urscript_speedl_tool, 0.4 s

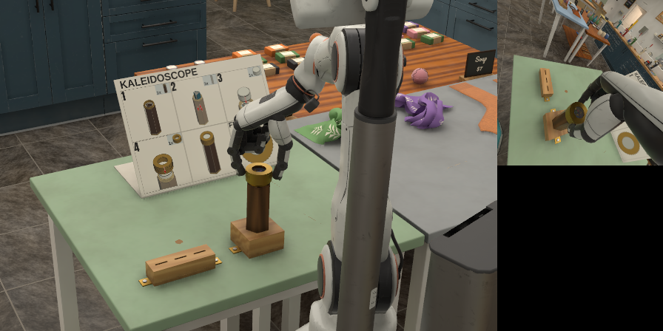R 37 849 1594, 1 100 0, -98 1 19, 37, tips 21 26 177, 22 106 178, 9 63 99, -14 59 88, -31 58 79. Camera 1043, 1 47 88, 100 -2 0

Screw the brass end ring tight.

speedl(in_tool([0.000, 0.000, 0.000, 0.00, 0.00, 0.00]), a=5)
rq_move(215)
set_thumb([-0.065, 0.032, -0.002])
set_index([0.067, -0.031, -0.002])
set_middle([0.000, 0.000, 0.000])
set_ring([0.000, 0.000, 0.000])
set_little([0.000, 0.000, 0.000])
